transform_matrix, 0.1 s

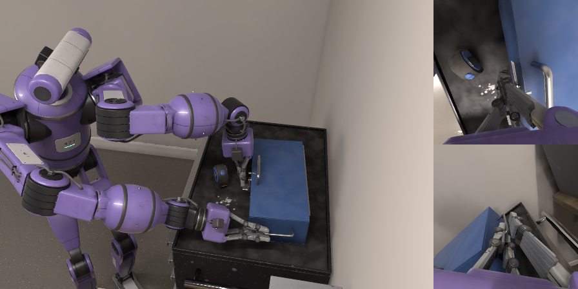R 722 326 1041, 58 77 -26, 34 -52 -78, 3. L 511 419 1045, 10 10 -99, 64 76 14, 0. Camera 1258 -191 1955, -64 44 -63, 56 83 0
right matrix: 0.737 0.343 0.582 0.722 -0.367 -0.520 0.771 0.326 0.567 -0.782 -0.258 1.041; gripper: 0.003
left matrix: -0.764 0.638 0.100 0.511 0.645 0.758 0.096 0.419 -0.015 0.137 -0.990 1.045; gripper: 0.000

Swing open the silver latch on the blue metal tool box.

right matrix: 0.741 0.340 0.579 0.721 -0.365 -0.520 0.772 0.326 0.564 -0.783 -0.261 1.040; gripper: 0.000
left matrix: -0.763 0.639 0.092 0.510 0.646 0.757 0.099 0.418 -0.006 0.135 -0.991 1.063
